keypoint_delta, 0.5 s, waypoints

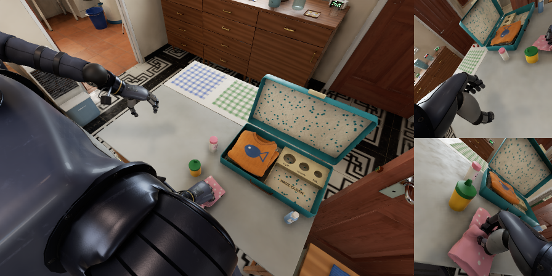R -30 747 243, 5 100 5, 75 -7 66, 4, tips 17 41 122, 20 60 125, 4 60 124, -12 57 122, -28 58 109. L -259 562 530, 0 100 1, -95 0 -33, 61, tips 15 -9 125, 21 -85 125, 4 -86 126, -12 -85 122, -27 -88 109. Base. Camera 765, -1 82 58, 100 1 0

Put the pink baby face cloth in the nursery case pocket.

R503496502505500501498500495t503530483i499479491m501490497r500499500l500499500 L501500501495501498504501501t500500500i500500500m500500500r500500500l500501500 B500500500
